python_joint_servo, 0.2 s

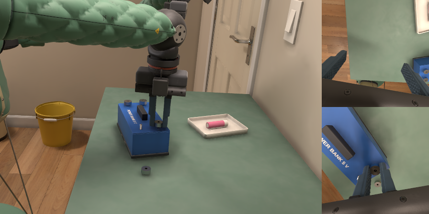R joints -54 132 59 107 111 -81 -41, 746 -260 87, 0 0 -100, 100 3 0, 18. L joints 94 32 -66 99 -83 115 -111, 751 95 208, 0 0 -100, 0 -100 0, 110. Torso joints 456. Camera 811 -984 416, -8 92 -38, 99 11 7
right.servo_j([-0.940, 2.312, 1.025, 1.863, 1.946, -1.406, -0.713])
right.gripper.move(0.018)
left.servo_j([1.642, 0.562, -1.147, 1.723, -1.440, 2.014, -1.940])
left.gripper.move(0.110)
torso.move(0.456)

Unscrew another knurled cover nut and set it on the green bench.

right.servo_j([-0.938, 2.312, 1.027, 1.862, 1.948, -1.408, -0.712])
right.gripper.move(0.009)
